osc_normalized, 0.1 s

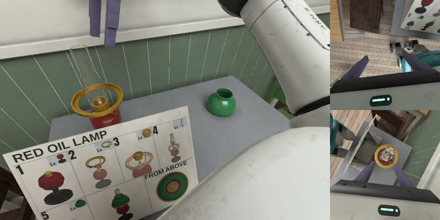R 564 -168 1206, -1 34 -94, 100 7 1, 76. L 210 307 1133, 0 0 -100, 0 -100 0, 128. Base. Head -37 45. Camera 135 -48 1352, 57 -42 -71, -60 -80 0

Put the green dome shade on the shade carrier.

[-0.043, -0.137, -0.073, -0.005, 0.002, -0.038, -0.28, 0.000, 0.000, 0.000, 0.000, 0.000, 0.000, -1.00, 0.000, 0.000, 0.000, 0.000, 0.000]
